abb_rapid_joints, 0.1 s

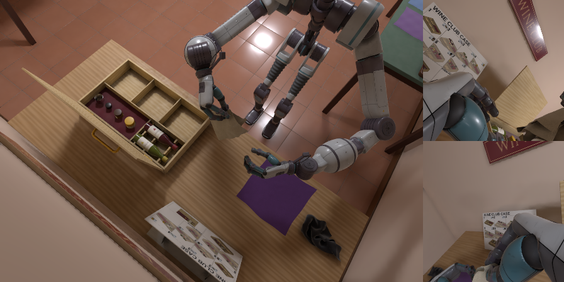R joints 79 23 -21 94 67 -80 47, 819 -41 1241, -12 76 -64, 99 16 1, 0, tips 19 44 154, 30 60 154, 6 61 154. L joints 68 48 -50 88 140 -28 8, 821 131 1067, -6 -99 -8, -100 6 -2, 30, tips 21 -33 153, 30 -83 155, 6 -83 155. Torso joints 480. Base. Camera 1327 168 2197, -37 -18 -91, -59 81 8
T_ROB_R: MoveAbsJ [78.8,23.2,-21.4,94.3,67.2,-79.7,47.2], vmax, fine, tool0;
T_ROB_R: g_MoveTo 0.0;
T_ROB_R: Set_thumb [19.2,44.1,153.8];
T_ROB_R: Set_index [30.0,60.4,154.2];
T_ROB_R: Set_middle [5.8,60.6,154.0];
T_ROB_L: MoveAbsJ [68.3,47.9,-49.9,87.9,140.2,-28.0,7.6], vmax, fine, tool0;
T_ROB_L: g_MoveTo 29.8;
T_ROB_L: Set_thumb [21.0,-33.0,153.2];
T_ROB_L: Set_index [29.7,-83.2,154.6];
T_ROB_L: Set_middle [6.0,-83.3,154.6];
Set_torso [479.8];
Set_base [0.0,0.0,0.0];

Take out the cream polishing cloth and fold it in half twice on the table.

T_ROB_R: MoveAbsJ [78.1,23.1,-20.9,94.9,66.2,-79.2,49.8], vmax, fine, tool0;
T_ROB_R: Set_thumb [22.4,61.9,148.5];
T_ROB_R: Set_index [29.2,52.4,151.1];
T_ROB_R: Set_middle [6.6,56.6,152.4];
T_ROB_L: MoveAbsJ [64.9,47.7,-47.6,89.9,140.2,-24.8,8.4], vmax, fine, tool0;
T_ROB_L: g_MoveTo 29.4;
T_ROB_L: Set_thumb [21.2,-33.9,153.2];
T_ROB_L: Set_middle [6.0,-82.4,154.6];
